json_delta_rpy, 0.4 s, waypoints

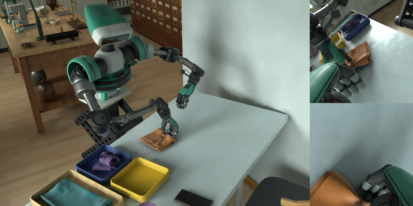R 434 -13 22, -11 -34 -93, 27 89 -36, 8, tips 16 40 121, 21 62 124, 4 63 124, -12 62 122, -27 64 110. L 406 210 105, -2 -14 -99, 10 99 -14, 46, tips 15 -16 124, 21 -77 125, 4 -77 125, -13 -78 122, -27 -79 110. Base. Camera 1377 -1274 1075, -55 69 -47, 80 60 -6

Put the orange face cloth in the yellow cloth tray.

{"right": {"position": {"x": -0.4, "y": -2.8, "z": 0.0}, "grip": 0.00, "thumb": {"thumb_x": 1.0, "thumb_y": 16.0, "thumb_z": -7.0}, "index": {"index_x": 0.0, "index_y": -13.0, "index_z": -4.0}, "middle": {"middle_x": 0.9, "middle_y": -6.8, "middle_z": -1.6}, "ring": {"ring_x": 0.0, "ring_y": -3.9, "ring_z": -0.4}, "little": {"little_x": 0.0, "little_y": -3.0, "little_z": 0.0}}, "left": {"position": {"x": 0.4, "y": 0.2, "z": -0.1}, "rotation": {"roll": 0.1, "pitch": 0.1, "yaw": 0.0}, "grip": 0.48, "thumb": {"thumb_x": 0.4, "thumb_y": 0.1, "thumb_z": 0.2}, "index": {"index_x": -0.1, "index_y": 0.5, "index_z": 0.0}, "middle": {"middle_x": 0.1, "middle_y": 1.6, "middle_z": -0.1}, "ring": {"ring_x": -0.1, "ring_y": 0.6, "ring_z": 0.1}, "little": {"little_x": 0.0, "little_y": 1.4, "little_z": 0.0}}, "base": {"forward": 0.2, "left": 0.0, "turn_left": 0.0}}
